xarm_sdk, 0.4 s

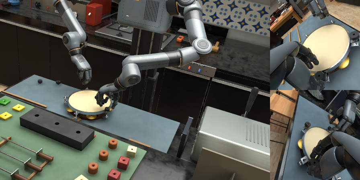R 366 -201 106, -1 0 -100, 48 88 -1, 18, tips 17 30 123, 25 64 124, 6 65 125, -13 42 57. L 512 -3 96, 0 1 -100, 4 100 1, 39, tips 17 -19 123, 26 -74 125, 6 -75 124, -13 -41 67. Base. Camera 1590 374 815, -85 -20 -48, -30 94 14
right.set_servo_cartesian([365.6, -200.8, 105.6, -179.7, -0.7, 151.4])
right.set_gripper_position(159)
right.move_thumb(17.0, 29.8, 123.5)
right.move_index(25.0, 63.7, 124.3)
right.move_middle(5.6, 64.7, 124.9)
right.move_ring(-13.5, 42.0, 56.8)
left.set_servo_cartesian([512.2, -3.0, 96.4, 179.4, -0.2, 177.6])
left.set_gripper_position(350)
left.move_thumb(16.8, -18.6, 123.2)
left.move_index(26.0, -74.4, 124.6)
left.move_middle(5.6, -74.7, 124.3)
left.move_ring(-13.1, -40.6, 66.8)
base.move(0.0, 0.0, 0.0)

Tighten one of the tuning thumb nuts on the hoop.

right.set_servo_cartesian([364.6, -184.8, 98.0, -179.9, -0.7, 175.7])
right.set_gripper_position(28)
right.move_thumb(17.8, 38.8, 121.2)
right.move_index(25.0, 60.4, 123.4)
right.move_middle(5.6, 59.4, 123.1)
right.move_ring(-13.2, 41.3, 57.2)
left.set_servo_cartesian([512.1, -2.8, 96.3, 179.4, -0.2, 177.6])
left.set_gripper_position(348)
left.move_thumb(16.9, -18.3, 123.6)
left.move_index(26.0, -74.0, 124.7)
left.move_middle(5.6, -74.4, 124.4)
left.move_ring(-13.1, -40.8, 66.8)
